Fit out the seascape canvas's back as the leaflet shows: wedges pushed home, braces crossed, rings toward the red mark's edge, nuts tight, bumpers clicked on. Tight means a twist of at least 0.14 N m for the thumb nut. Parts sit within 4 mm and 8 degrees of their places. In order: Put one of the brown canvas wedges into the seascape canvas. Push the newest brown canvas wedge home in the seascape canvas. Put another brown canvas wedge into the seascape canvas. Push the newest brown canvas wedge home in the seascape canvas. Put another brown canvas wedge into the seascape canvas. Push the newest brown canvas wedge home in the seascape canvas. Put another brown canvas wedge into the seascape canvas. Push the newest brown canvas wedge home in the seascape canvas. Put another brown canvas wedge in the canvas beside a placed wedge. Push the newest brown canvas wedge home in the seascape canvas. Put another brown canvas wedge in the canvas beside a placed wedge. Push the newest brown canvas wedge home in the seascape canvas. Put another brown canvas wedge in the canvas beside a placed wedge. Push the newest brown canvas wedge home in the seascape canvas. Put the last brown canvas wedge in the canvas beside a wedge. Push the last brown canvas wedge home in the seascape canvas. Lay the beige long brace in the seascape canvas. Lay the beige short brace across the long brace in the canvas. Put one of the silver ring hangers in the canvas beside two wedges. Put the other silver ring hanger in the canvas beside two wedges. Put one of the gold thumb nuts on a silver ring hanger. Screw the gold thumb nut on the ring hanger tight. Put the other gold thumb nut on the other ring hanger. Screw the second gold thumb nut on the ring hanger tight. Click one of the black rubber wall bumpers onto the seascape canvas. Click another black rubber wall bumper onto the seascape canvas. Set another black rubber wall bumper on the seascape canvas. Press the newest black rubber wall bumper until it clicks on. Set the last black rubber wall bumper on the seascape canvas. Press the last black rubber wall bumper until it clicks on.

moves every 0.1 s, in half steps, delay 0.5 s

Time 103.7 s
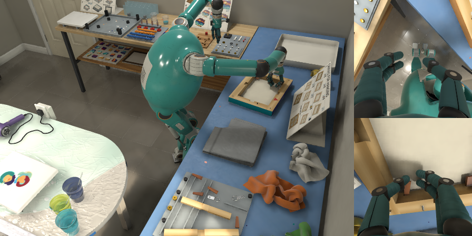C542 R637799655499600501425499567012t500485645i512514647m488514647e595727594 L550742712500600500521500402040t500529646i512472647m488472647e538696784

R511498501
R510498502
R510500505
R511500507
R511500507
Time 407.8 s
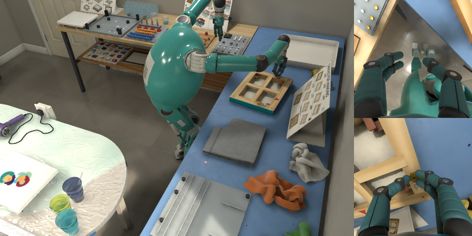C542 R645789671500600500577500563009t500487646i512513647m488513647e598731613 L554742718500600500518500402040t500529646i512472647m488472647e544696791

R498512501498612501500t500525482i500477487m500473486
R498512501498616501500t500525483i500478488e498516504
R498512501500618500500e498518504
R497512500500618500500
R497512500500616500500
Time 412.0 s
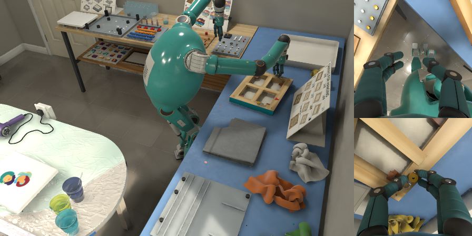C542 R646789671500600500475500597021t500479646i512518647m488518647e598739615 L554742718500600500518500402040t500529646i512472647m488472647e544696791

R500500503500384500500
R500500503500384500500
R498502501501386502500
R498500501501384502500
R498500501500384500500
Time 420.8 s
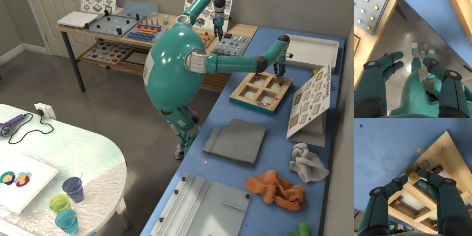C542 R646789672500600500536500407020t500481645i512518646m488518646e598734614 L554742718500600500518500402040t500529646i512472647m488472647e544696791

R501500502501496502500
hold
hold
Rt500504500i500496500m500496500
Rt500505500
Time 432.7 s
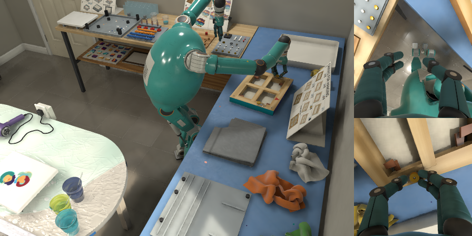C542 R647790671500600500440500580021t500480646i512518646m488518646e598739615 L554742718500600500518500402040t500529646i512472647m488472647e544696791

R498466420500484500500
R498476405501480502500e488480418
R497484398500478503500e480478415
R496486393498478501500e475480416
R497486392500478500500
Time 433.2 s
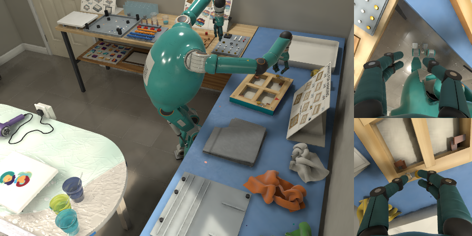C542 R646780665501600500437500578019t500481646i512517646m488518646e598735611 L554742718500600500518500402040t500529646i512472647m488472647e544696791

R497486392501480502500
R497482392501480502500
R497488400498480501500
R497490413498482501500
R498490436500486500500
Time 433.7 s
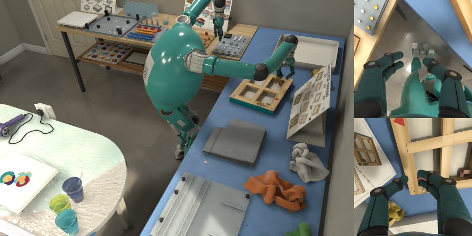C542 R646774638501600500423501564019t500481646i512517646m488518646e594729589 L554742718500600500518500402040t500529646i512472647m488472647e544696791

R499494456500492500500
R499498477500496500500
R501500492
hold
hold
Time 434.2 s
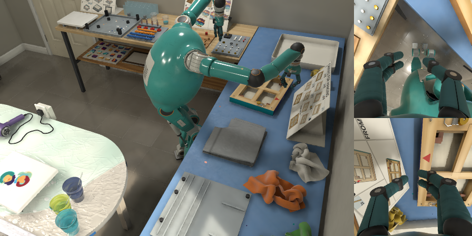C542 R645770611500600500413500548019t500481646i512517646m488518646e585726571 L554742718500600500518500402040t500529646i512472647m488472647e544696791

hold
B500499498
B499495495
B497490489
B495485484
B493480479
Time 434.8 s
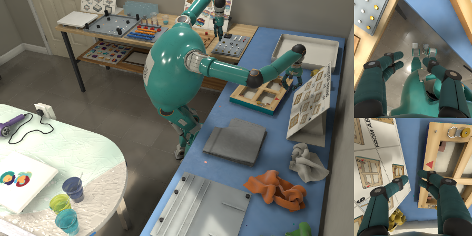C542 R645770606500600500411500546019t500481646i512517646m488518646e583725568 L554742718500600500518500402040t500529646i512472647m488472647e544696791

B492476474
R499500498 B491472470
B490470467
B489467464
B488466462
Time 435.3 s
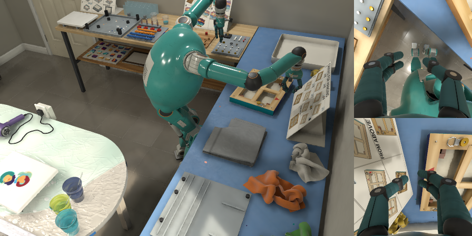C542 R643770598500600500413500549019t500481646i512517646m488518646e579725561 L555742712500600500515500401040t500529646i512472647m488472647e547696785

B487465461
B487464461
B488464461
B488466462
B489468465
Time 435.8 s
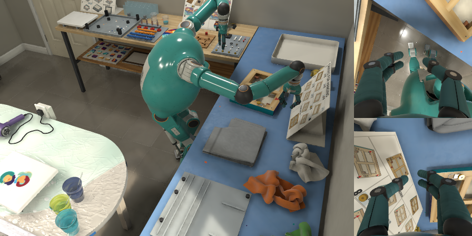C542 R630770563500600500419500559019t500481646i512517646m488518646e562725535 L557742687500600500503500400040t500529646i512472647m488472647e557696761

B490470468
B491473471
B492477474
B494481478
B495485484
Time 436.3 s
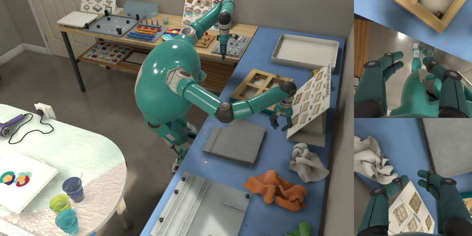C542 R609770523501600500429500570019t500481646i512517646m488518646e537725505 L555742656500600500488500401040t500529646i512472647m488472647e566696729

B497490490
B499495495
hold
hold
hold
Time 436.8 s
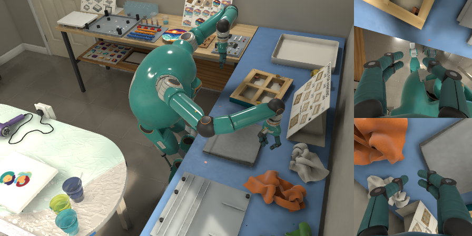C542 R589770496501600500437500577019t500481646i512517646m488518646e517725485 L550742634500600500478500403040t500529646i512472647m488472647e569696705

hold
hold
hold
hold
R494502490500496500500t500498500i500502500m500502500
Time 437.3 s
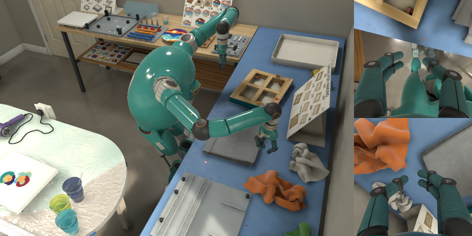C542 R586770491501600500438500579019t500481646i512517646m488518646e513725482 L549742631500600500476500403040t500529646i512472647m488472647e570696701

R486504475500490500500
R474506454500480500500m500501500
R462506437500472500500
R454510421500466500500
R450512411500462500500
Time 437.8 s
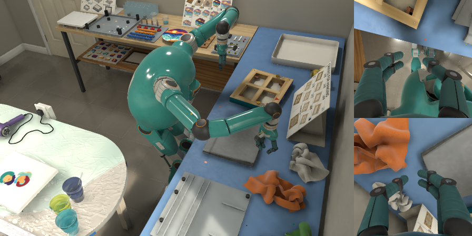C542 R586770491501600500438500578019t500481646i512517646m488518646e513725482 L549742631500600500476500403040t500529646i512472647m488472647e570696701

R450518414501464502500
R452526420500470500500
R459540430500480500500
R465548440500488500500
R471550451
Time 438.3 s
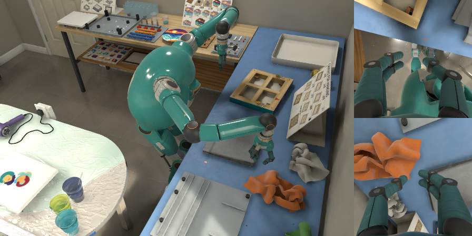C542 R576772474500600500421500561023t500480646i512519646m488519647e504724478 L549742631500600500476500403040t500529646i512472647m488472647e570696701

R478546461
R486534475
R493522485
R496510493
hold
